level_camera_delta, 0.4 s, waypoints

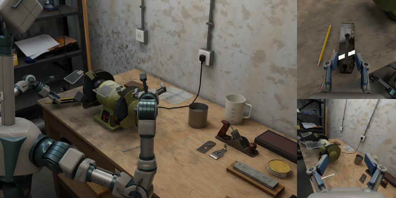R 7 595 1265, 5 7 100, 97 -26 -3, 96. L -567 978 1906, 67 71 22, 30 2 -95, 50. Base. Camera 1028, 0 45 89, 100 0 0

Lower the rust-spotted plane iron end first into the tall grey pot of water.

R500500500 L457434538526511540490
